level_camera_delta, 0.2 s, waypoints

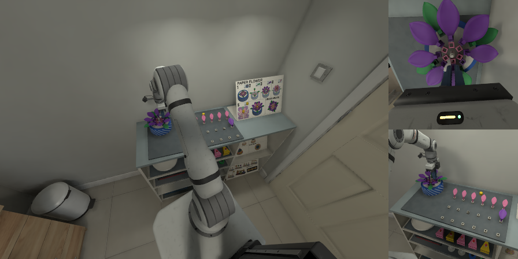R -220 602 690, -2 100 -1, -32 0 95, 7. Camera 724, 0 73 68, 100 0 0

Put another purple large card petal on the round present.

R500506500500500500493
